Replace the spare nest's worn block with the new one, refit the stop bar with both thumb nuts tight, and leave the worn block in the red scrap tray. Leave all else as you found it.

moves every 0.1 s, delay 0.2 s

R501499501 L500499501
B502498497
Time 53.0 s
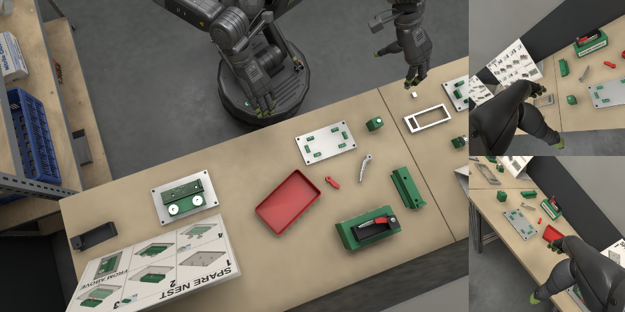C576 R514703350500600500562500422096t515488623i521606624m504606625r487607622l472604602e435659413 L604692361499600499438500578096t515512623i521394624m504394625r487393622l472396602e640680429

B506491488
B512482476
B517473464
R498501496 L499501496 B522465454
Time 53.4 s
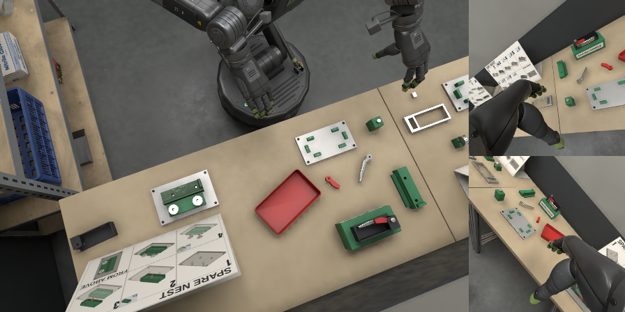C576 R511702348500600500560500420096t515488623i521606624m504606625r487607622l472604602e434659413 L601691357498600499440500580096t515512623i521394624m504394625r487393622l472396602e638680426

B527458445
B530452437
B531448432
B533444427
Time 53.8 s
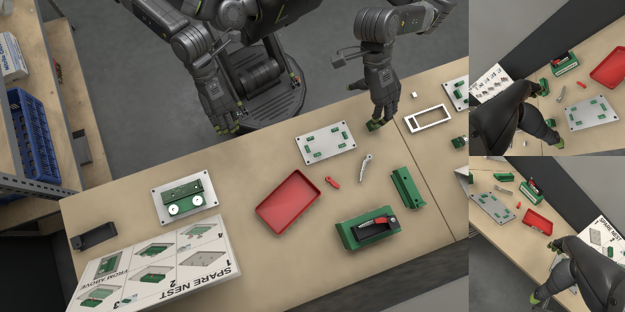C576 R482703333500600500546500411096t515488623i521606624m504606625r487607622l472604602e417659411 L573692327498600499454500589096t515512623i521394624m504394625r487393622l472396602e620680387

B534442425
B534443426
B533445427
B532447430
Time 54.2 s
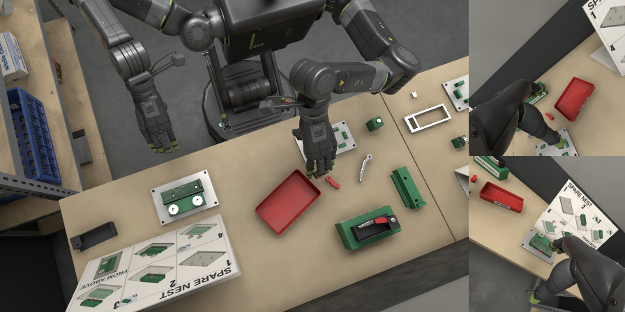C576 R447703324500600501528500404096t515488623i521606624m504606625r487607622l472604602e401659413 L534692299498600500472500596096t515512623i521394624m504394625r487393622l472396602e598680354

B530452437
B526458444
B522465454
B517473464
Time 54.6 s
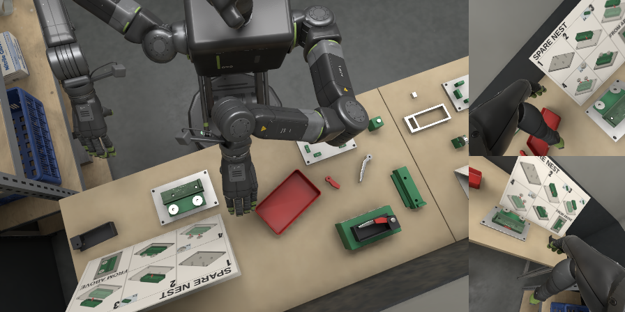C576 R410703321501600500508500400096t515488623i521606624m504606625r487607622l472604602e382659418 L490692280499600500492500600096t515512623i521394624m504394625r487393622l472396602e563680320

B512482476
B506491487
hold
hold
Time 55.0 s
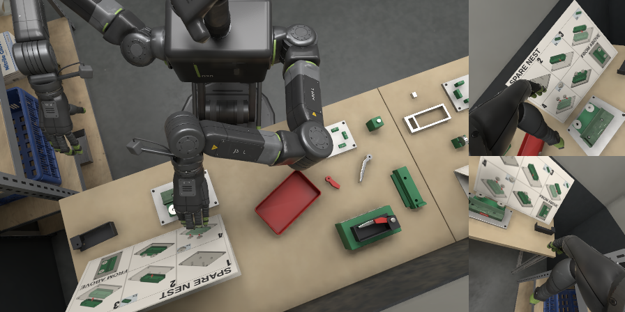C576 R392703323501600500498500400096t515488623i521606624m504606625r487607622l472604602e373659423 L468692274499600500502500600096t515512623i521394624m504394625r487393622l472396602e541680305

hold
hold
hold
hold
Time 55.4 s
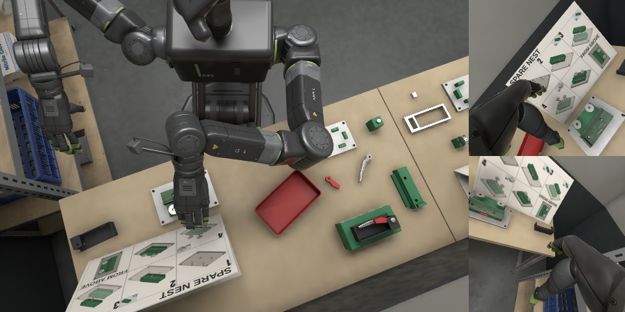C576 R393703324500600500498500400096t515488623i521606624m504606625r487607622l472604602e372659423 L469691274498600500502500600096t515512623i521394624m504394625r487393622l472396602e540680304

hold
hold
hold
hold
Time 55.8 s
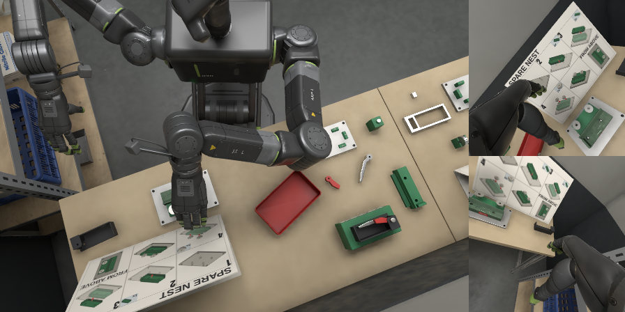C576 R392703323500600500498500400096t515488623i521606624m504606625r487607622l472604602e372659423 L468692274498600500502500600096t515512623i521394624m504394625r487393622l472396602e540680304

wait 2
Ri501500500r500489501l500498501
Ri502500500m501500500r500458494l502476507
Ri502500500m502500500r502437467l506446496
Rr503451448l507440468
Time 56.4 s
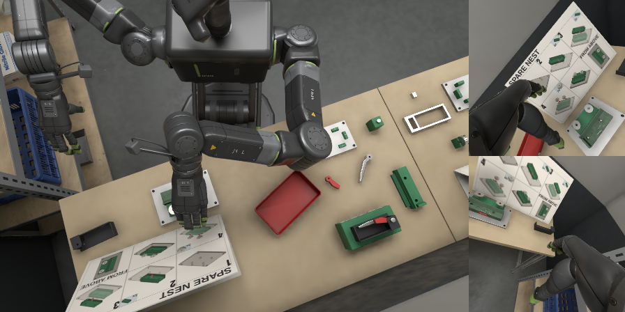C576 R392703323500600500498500400096t515488623i521606624m504606625r488604622l472604603e372659423 L468692274498600500502500600096t515512623i521394624m504394625r487393622l472396602e540680304

Rr502479458l505464455
Rl501490466
hold
Rr500500498l500502495
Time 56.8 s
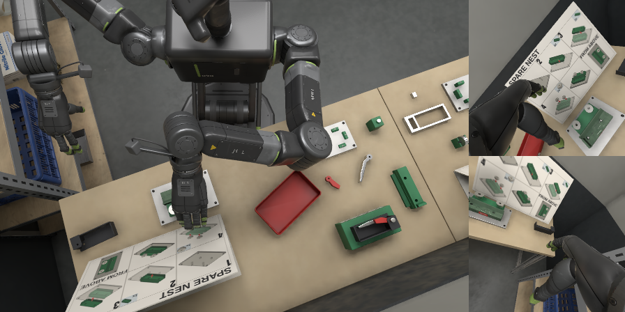C576 R392703323500600500498500400096t515488623i523606624m506606625r490539572l479538569e372659423 L468692274498600500502500600096t515512623i521394624m504394625r487393622l472396602e540680304

Rr500500498l500501497e493509498
Rr500500498l501500498e483521494
Rr500500498e477531490
Re476534487
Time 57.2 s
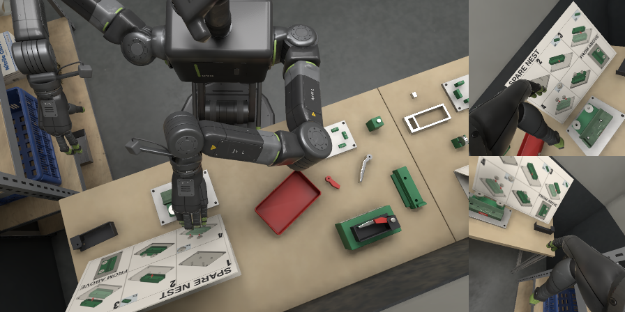C576 R392703323500600500498500400096t515488623i523606624m506606625r490539569l478539560e369663422 L468692274498600500502500600096t515512623i521394624m504394625r487393622l472396602e540680304

Re477534484
Rr500501499e479534482
Re482532481
Re485531480
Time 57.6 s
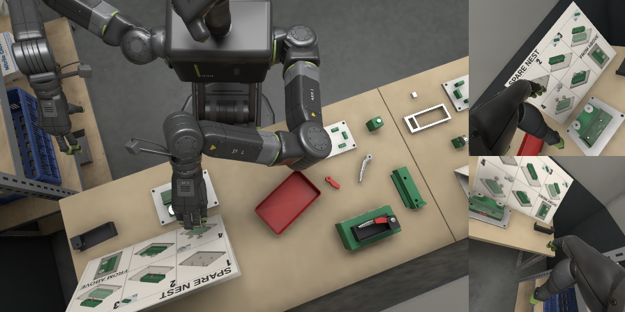C576 R392703323501600500498500400096t515488623i523606624m506606625r490539567l479539560e362673418 L468692274498600500502500600096t515512623i521394624m504394625r487393622l472396602e540680304

Re486529480
Re489526480
Re491522482
Re493520483
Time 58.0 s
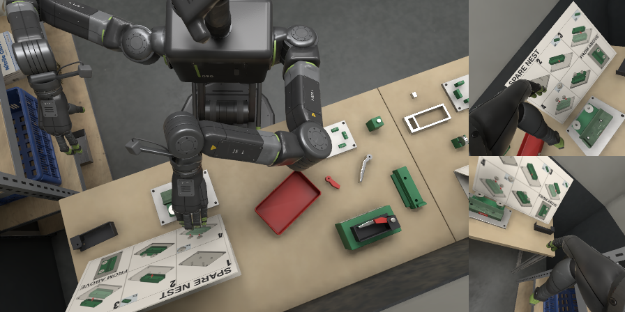C576 R392703323501600500498500400096t515488623i523606624m506606625r490540567l479539560e354689408 L468692274498600500502500600096t515512623i521394624m504394625r487393622l472396602e540680304

Re495517485
Re496515487
Re497513488
Re497511490
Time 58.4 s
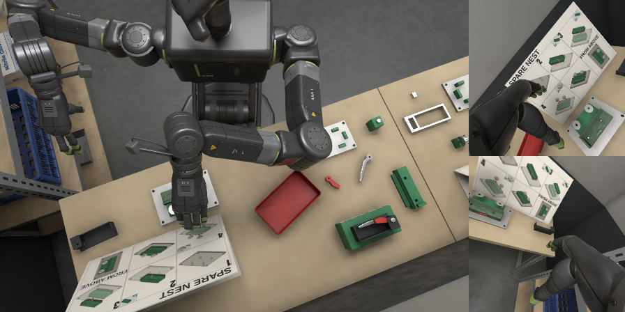C576 R392703323500600500498500400096t515488623i523606624m506606625r490540567l479539560e352694403 L468692274498600500502500600096t515512623i521394624m504394625r487393622l472396602e540680304

Re498510490
Re498509492
Re499508493
Re499507493
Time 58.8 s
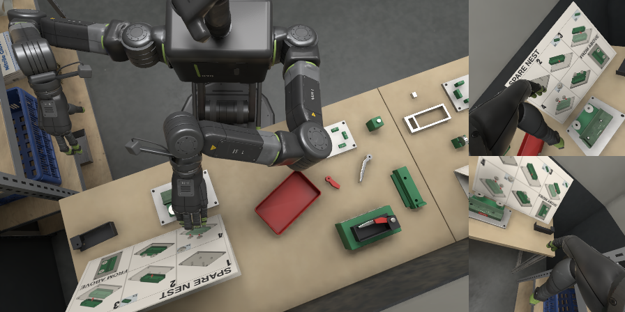C576 R392703323501600500498500400096t515488623i523606624m506606625r490540567l479539560e351699398 L468691274498600500502500600096t515512623i521394624m504394625r487393622l472396602e540680304

hold
Re499506494 Le498499501
hold
Re500507493 Le499500501
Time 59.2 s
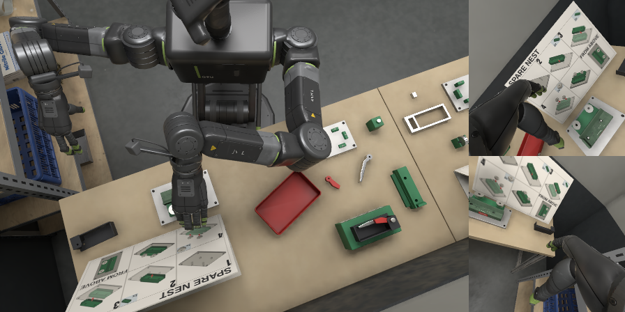C576 R392703323500600500498500400096t515488623i523606624m506606625r490540567l479539560e351702395 L468692274498600500502500600096t515512623i521394624m504394625r487393622l472396602e539680304

hold
Re500507493 Le499500501
R502499500t500503501i500494501m500497500 L502499501
R506499496500503500500t500509501i500488501m500491500 L506499504e506496501
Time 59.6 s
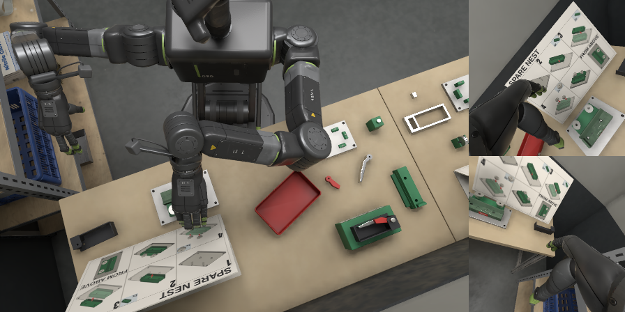C576 R392703323500600500498500400096t515488623i523606624m506606625r490540567l479539560e350704392 L468692274498600500502500600096t515512623i521394624m504394625r487393622l472396602e540680304

R510500492500506500500t500512501i500486501m500488500 L512500506
R516500485500508500500t500512500i501488500m500488500 L518500508e520492502
R520501480500511500500t500511500i501489500m500488500 L523501510e526488504
R526502475500515501500t500513500i500489500m500488500 L528501513e533484507
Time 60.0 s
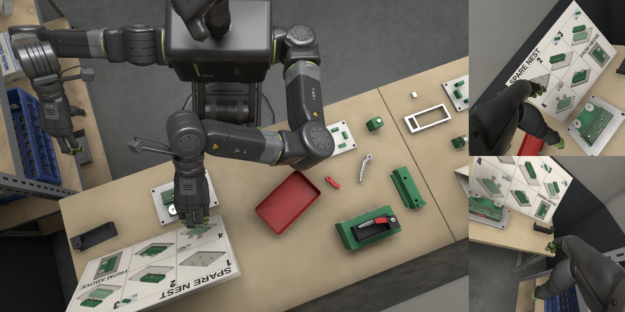C576 R394703322501600501494501400084t515497624i523593626m506598625r490540567l479539560e350703389 L470692275498600500502500600096t515512623i521394624m504394625r487393622l472396602e542679304

R530502472499517501500t500514500i500489500m500488500 L533502516e538484509
R532502469499518500500i500495500m500490500e511463454 L535503517e541483512
R531502468500518500500t500503500i500497500m501495500 L535503516e540484515
R530500469499519500500t500502500m501497500 L534500516e538481519
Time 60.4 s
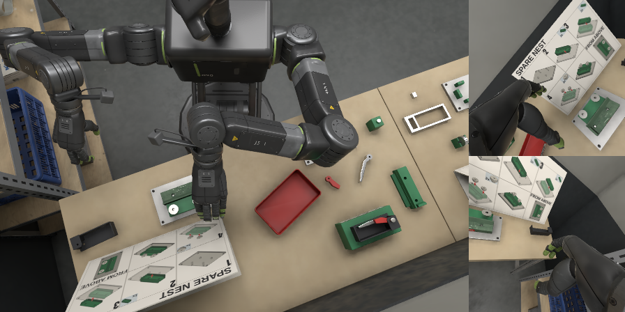C576 R403704311500600501475501403053t515512624i524579626m506582625r490540567l479539560e351691376 L481693280498600500502500600096t515512623i521394624m504394625r487393622l472396602e556674307

R531503471499518500500t500509499i499493499m500495499r500500498l500500499 L534502517e538482522
R530506472500518500500t500501500i500499500m500499500r500500499l500501500 L534504517e537484524
R528505473500519500500t500499500i500501500 L534501516500499500500
R527506477500519500500e532477462 L534501516e532499518
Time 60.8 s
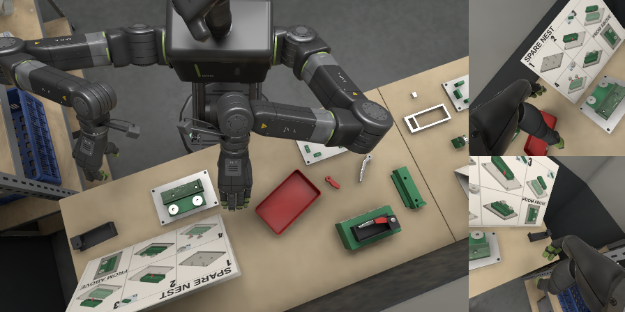C576 R416706298500600500451500413041t515519624i524574625m507575625r490540566l479539560e359676357 L495695286498600500502500600096t515512623i521394624m504394625r487393622l472396602e572667314

R526507479499518500500e535474469 L534502517
R525508482499518500500l500499500e537473474 L534502517
R524509485499518500500e538475477 L534503517
R523511488500518500500e538479478 L533502517
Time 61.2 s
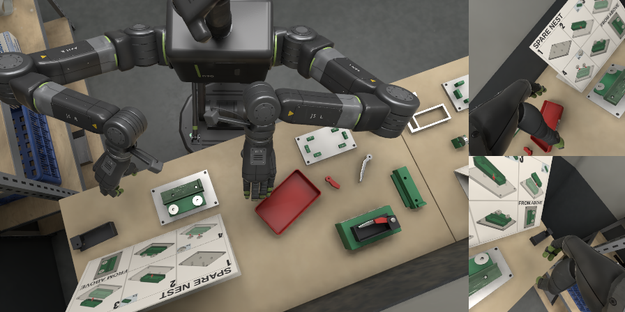C576 R427709288500600501430501428042t515518624i524575625m507575625r490540566l479540560e373665341 L508696292498600500501500600096t515512623i521394624m504394625r487393622l472396602e586666322

R521513489500518500500e537483479 L532502518
R520515489500518500500 L532502517
R519515489499518500500e534498478 L532502516
R519515489500518500500e536497481 L533503515
